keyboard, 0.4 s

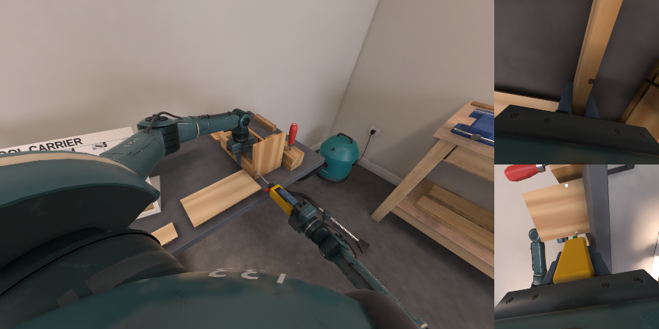R 121 503 373, -57 0 82, 2 100 1, 42. L -26 522 586, 0 100 1, 82 0 58, 15. Base. Head 34 43. Camera 549, 0 68 73, 100 0 0

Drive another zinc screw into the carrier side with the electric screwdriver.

R> a2 r1 w1 x10 L> x14
